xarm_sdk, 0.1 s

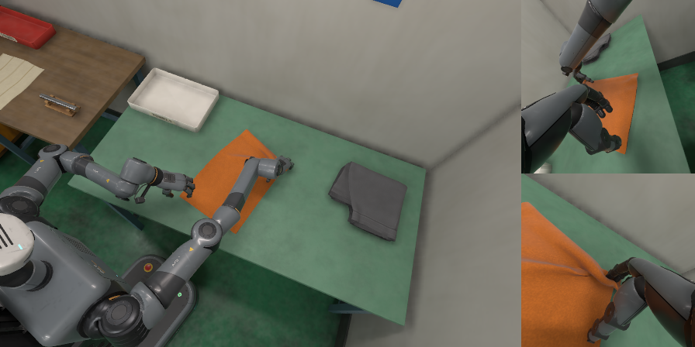R 817 -213 24, -2 1 -100, 100 -8 -2, 96, tips 17 -12 122, 28 96 126, 6 105 125, -18 105 121. L 453 3 137, 0 1 -100, -71 71 1, 46, tips 17 -15 124, 26 -78 125, 6 -78 125, -15 -78 121. Base. Camera 264 -420 1162, 39 20 -90, 59 -80 8
right.set_servo_cartesian([817.5, -212.5, 24.1, -178.8, -0.2, 85.3])
right.set_gripper_position(847)
right.move_thumb(17.1, -11.6, 122.1)
right.move_index(28.0, 96.0, 125.7)
right.move_middle(5.6, 105.3, 124.9)
right.move_ring(-17.8, 105.0, 120.9)
left.set_servo_cartesian([452.7, 3.5, 136.9, 179.6, 0.1, -135.0])
left.set_gripper_position(410)
left.move_thumb(16.9, -15.2, 123.6)
left.move_index(26.4, -78.0, 124.8)
left.move_middle(5.6, -78.0, 124.8)
left.move_ring(-15.4, -78.1, 121.0)
base.move(0.0, 0.0, 0.0)

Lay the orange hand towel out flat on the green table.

right.set_servo_cartesian([816.3, -213.1, 21.4, -178.4, -0.2, 85.3])
right.set_gripper_position(842)
right.move_thumb(17.2, -11.0, 122.5)
right.move_index(28.0, 93.0, 126.7)
right.move_middle(5.6, 105.8, 125.3)
right.move_ring(-17.8, 105.2, 120.8)
left.set_servo_cartesian([453.3, 3.2, 136.6, 179.5, 0.1, -135.0])
left.set_gripper_position(411)
left.move_thumb(17.1, -15.1, 123.6)
left.move_index(26.5, -78.1, 124.8)
left.move_middle(5.6, -78.1, 124.8)
left.move_ring(-15.2, -77.8, 120.9)
base.move(-0.1, 0.0, 0.0)
